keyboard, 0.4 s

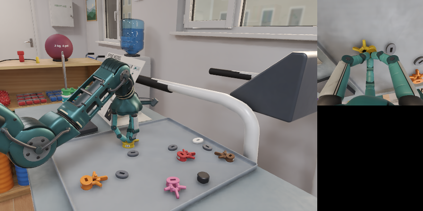R -93 332 660, 1 100 1, -29 1 -96, 4, tips 0 -10 152, 10 6 152, -8 5 152. Base. Camera 1231, 1 31 95, 100 -4 0

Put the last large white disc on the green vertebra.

> a21 s14 z2
